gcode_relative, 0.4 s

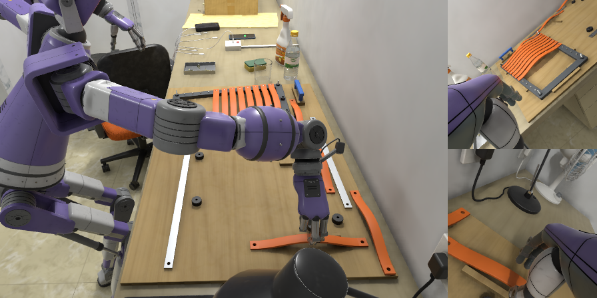R 476 -617 838, 0 0 -100, -42 -91 0, 35, tips 15 22 125, 24 72 126, 6 72 126, -10 40 66. L 304 357 986, 0 0 -100, -82 57 0, 96, tips 15 12 123, 21 -106 124, 4 -106 125, -13 -107 122. Base. Camera 77 -1004 1479, 33 72 -61, 90 -44 -3

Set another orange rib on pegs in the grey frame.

T1 G91 G1 X-1.6 Y-1.0 Z-12.0 A0.1 B0.0 C-0.8 S35.1
